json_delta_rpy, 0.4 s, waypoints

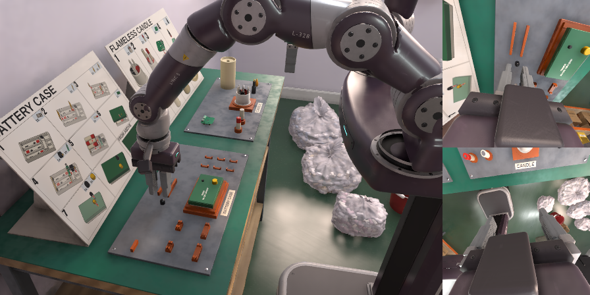R 276 -308 999, 0 0 -100, 0 -100 0, 94. L 546 153 853, 0 0 -100, -100 7 0, 22. Camera 295 755 1418, 14 -80 -58, -98 -18 0

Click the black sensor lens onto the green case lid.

{"right": {"position": {"x": 0.1, "y": 0.0, "z": 0.0}, "rotation": {"roll": 0.0, "pitch": 0.0, "yaw": -0.1}}, "left": {"position": {"x": -3.3, "y": 0.7, "z": -32.0}}}
